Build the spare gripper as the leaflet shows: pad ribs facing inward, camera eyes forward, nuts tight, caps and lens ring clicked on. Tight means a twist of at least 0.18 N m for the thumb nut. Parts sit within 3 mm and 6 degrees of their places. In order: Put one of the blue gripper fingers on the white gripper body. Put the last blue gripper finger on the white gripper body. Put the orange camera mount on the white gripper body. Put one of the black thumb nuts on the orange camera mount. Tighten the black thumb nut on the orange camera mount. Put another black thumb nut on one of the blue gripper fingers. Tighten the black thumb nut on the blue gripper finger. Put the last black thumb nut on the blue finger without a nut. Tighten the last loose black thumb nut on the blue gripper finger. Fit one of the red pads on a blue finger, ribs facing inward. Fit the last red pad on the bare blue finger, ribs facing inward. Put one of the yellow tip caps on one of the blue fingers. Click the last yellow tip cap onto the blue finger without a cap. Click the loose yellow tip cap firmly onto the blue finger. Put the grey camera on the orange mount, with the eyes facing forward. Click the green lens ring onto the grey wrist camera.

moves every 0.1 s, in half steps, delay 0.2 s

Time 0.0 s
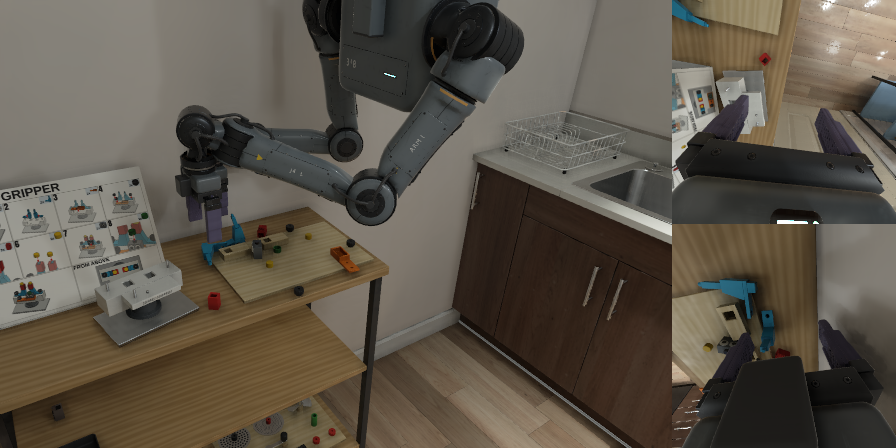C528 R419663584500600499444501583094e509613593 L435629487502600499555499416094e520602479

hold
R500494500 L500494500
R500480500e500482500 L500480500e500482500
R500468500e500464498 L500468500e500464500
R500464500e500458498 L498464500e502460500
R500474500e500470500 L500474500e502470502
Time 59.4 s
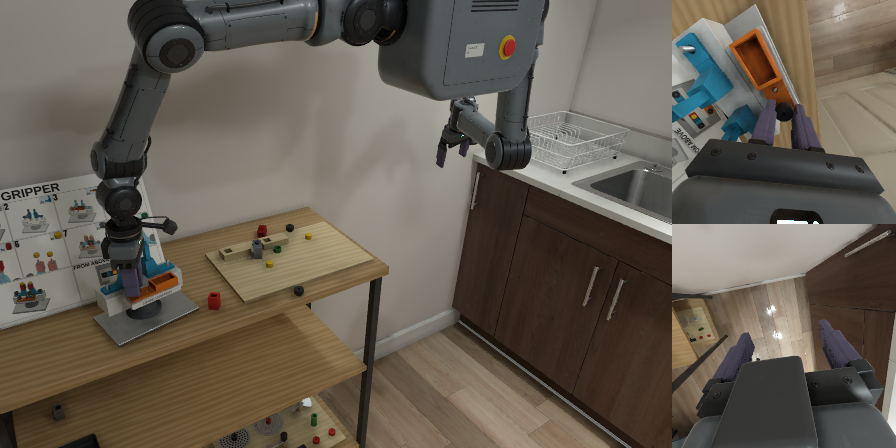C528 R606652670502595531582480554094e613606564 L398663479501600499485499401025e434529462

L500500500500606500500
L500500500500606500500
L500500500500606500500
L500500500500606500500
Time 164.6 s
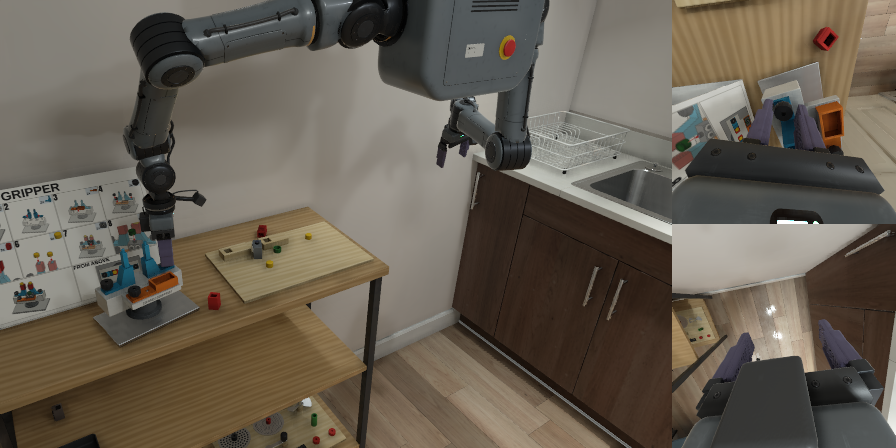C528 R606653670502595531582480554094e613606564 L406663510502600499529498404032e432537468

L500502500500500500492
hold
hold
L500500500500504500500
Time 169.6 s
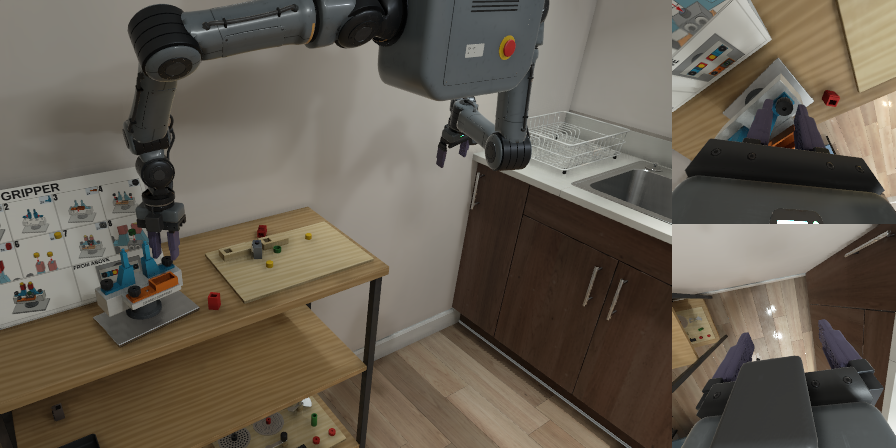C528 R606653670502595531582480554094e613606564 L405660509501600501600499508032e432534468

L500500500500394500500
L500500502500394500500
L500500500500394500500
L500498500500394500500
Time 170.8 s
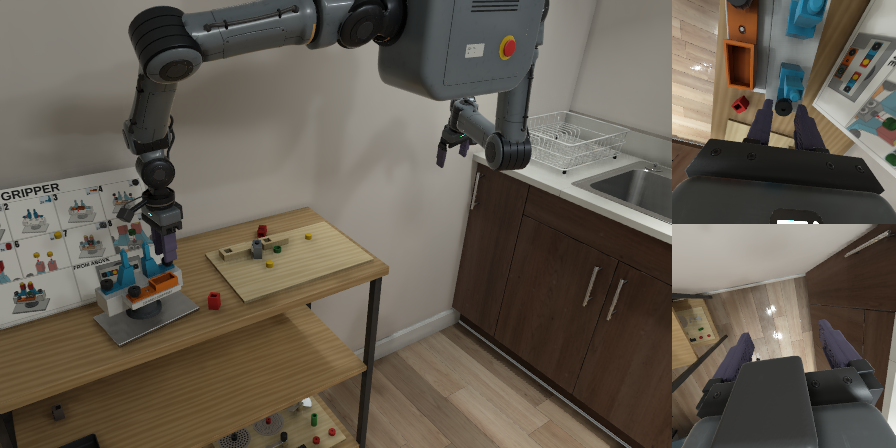C528 R606653670502595531582480554094e613606564 L407660509498600500417498556032e432534467

L500500500500462500500
hold
hold
L502512500
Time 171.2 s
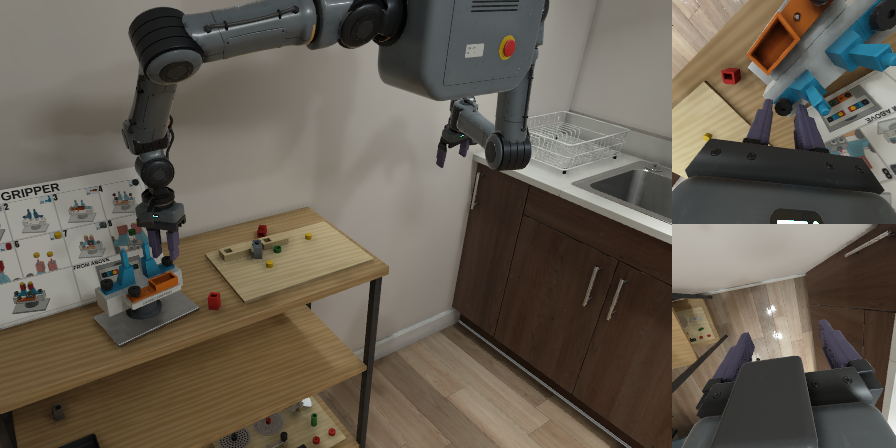C528 R606653670502595531582480554094e613606564 L407660509499600500402499517032e432534467

L504522500500500500492
L504518500
hold
hold
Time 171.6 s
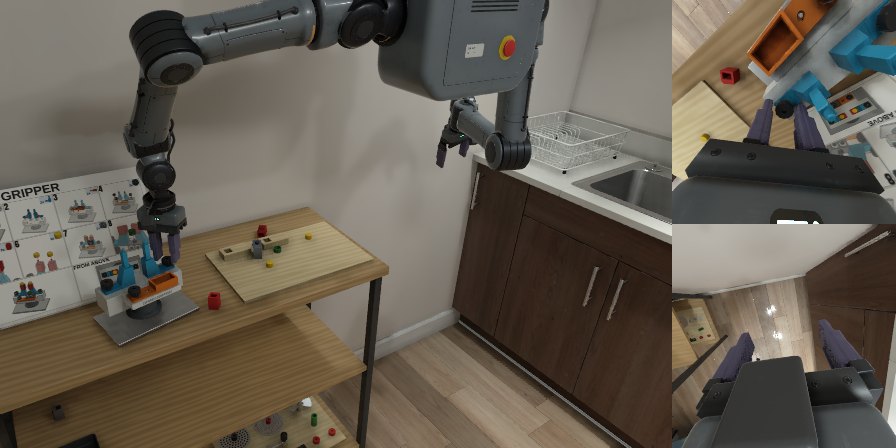C528 R606652670503595531582480554094e613606564 L408663509499600499402499517032e432537468

L502500500500502500492
hold
L502500500500504500500
L502500500500524500500
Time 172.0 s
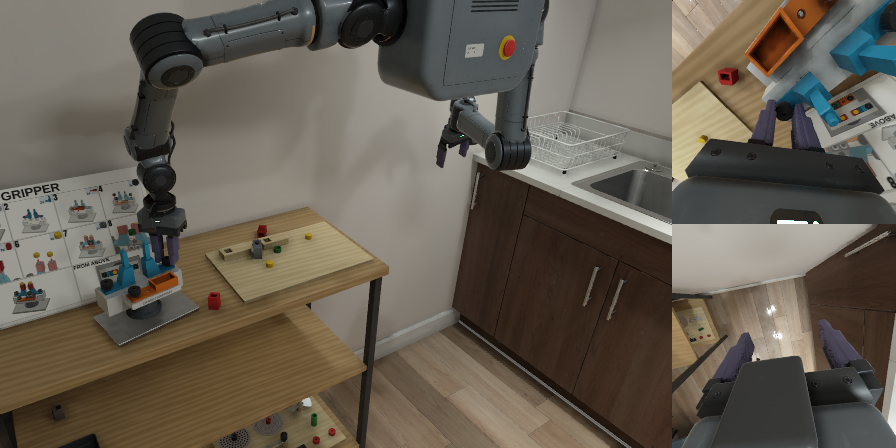C528 R606653670502595531582480554094e613606564 L407663509498600500402498518025e432537468

L502500500500550500500
L502500500500574500500
L500500500500590500500
L500500500500596500500
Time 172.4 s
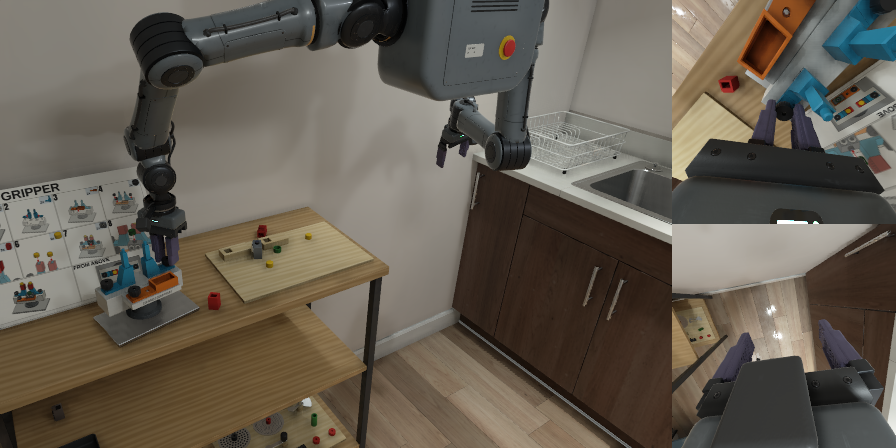C528 R606653670502595531582480554094e613606564 L407663509498600500410498544025e432537468

L500498500500596500500
L500500500500596500500
L500500500500596500500
L500500500500596500500
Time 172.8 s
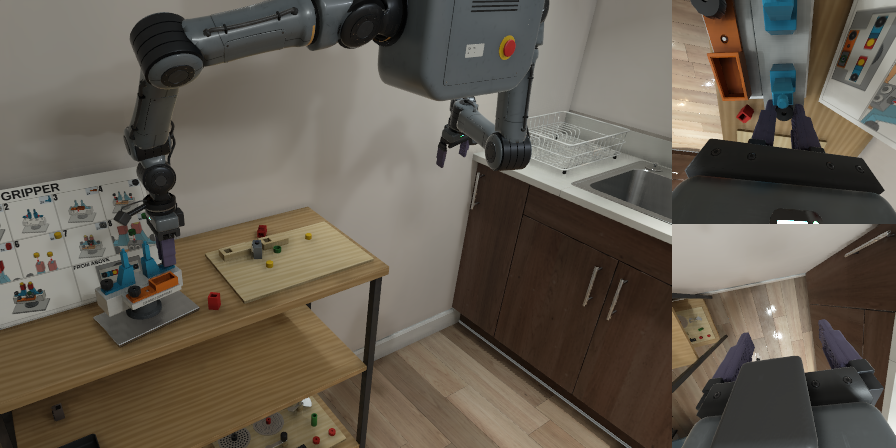C528 R606653670502595531582480554094e613606564 L407663508499600501463498593025e432536468

L500500502500596500500
L500500500500596500500
L500500500500596500500
L500500500500598500500
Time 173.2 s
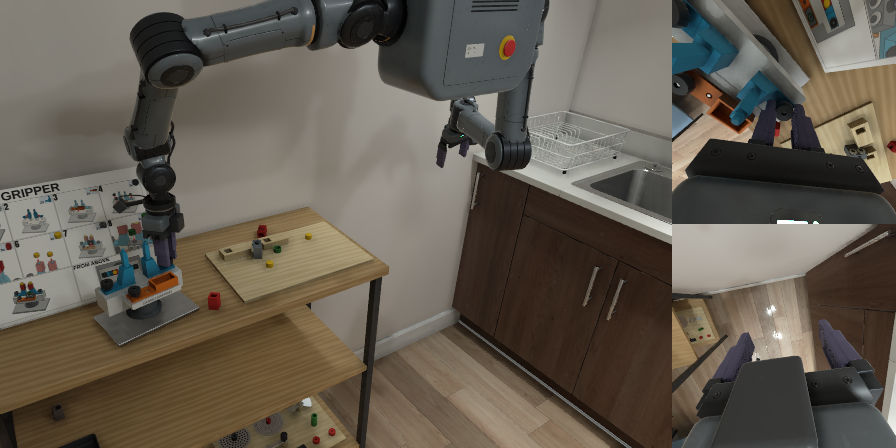C528 R606653670502595531582480554094e613606564 L406663508500600502535498594025e432536468

L500500500500598500500
L500500500500598500500
L502500500500596500500
L502500500500582500500
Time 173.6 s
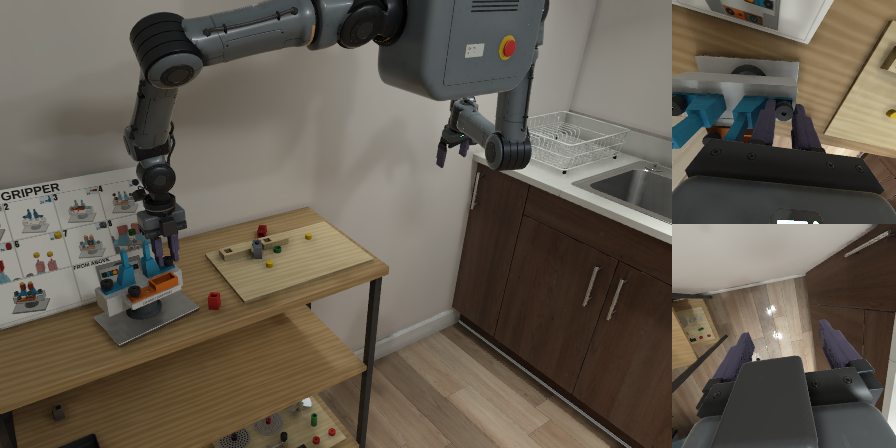C528 R606653670502595531582480554094e613606564 L406663508501600501589499545026e432536468

L502500502500562500500
L500500502502534500500
L502500502502512500500
L502500500
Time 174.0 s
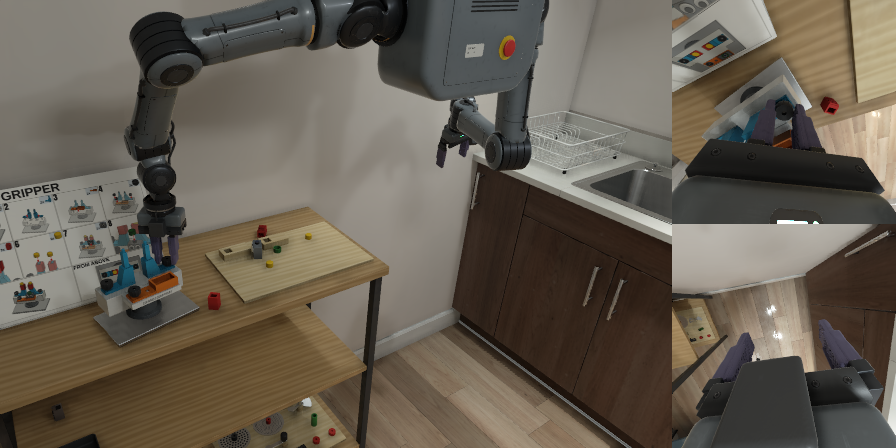C528 R606653670502595531582480554094e613606564 L405663509501600501600499491025e432536468

hold
L502500500500500498514
L502500500498500498507
L502500502
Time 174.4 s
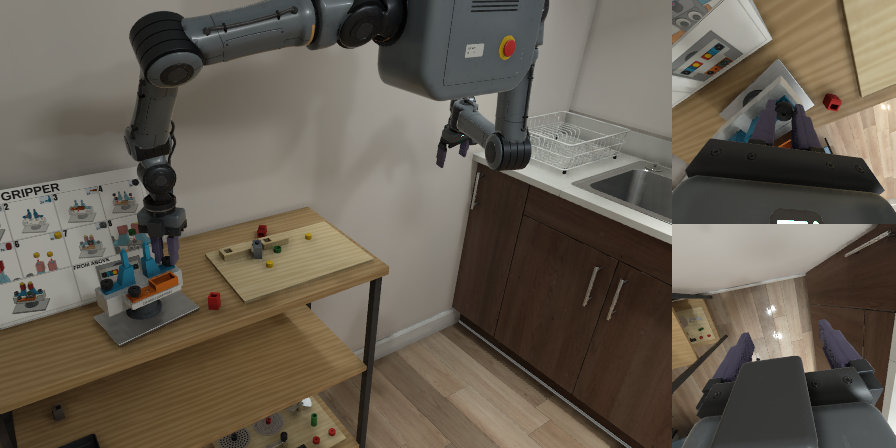C528 R606653670502595531582480554094e613606564 L405663509501600501600499490025e432536468

L502496502
L502488502
L502474504
L508464510502500500512
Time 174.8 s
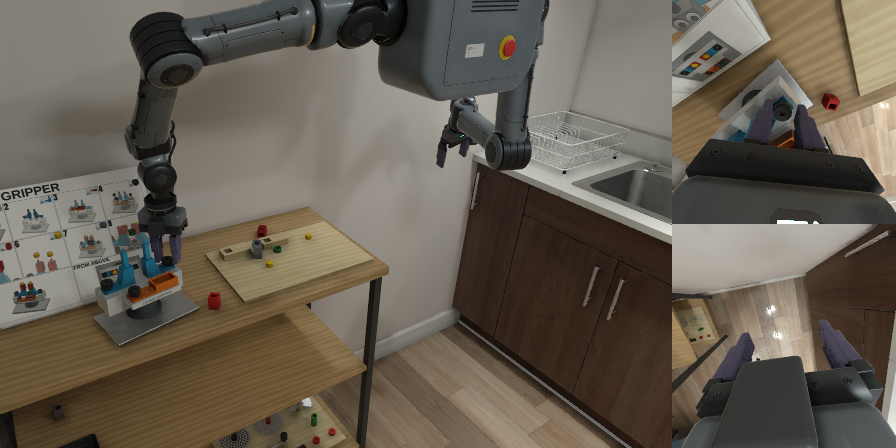C528 R606652670503595531582480554094e613606564 L406662509502600500599498490032e432536468

L519460525506500500500
L530464545512500500500
L539476569518498499500
L547490584524498499500
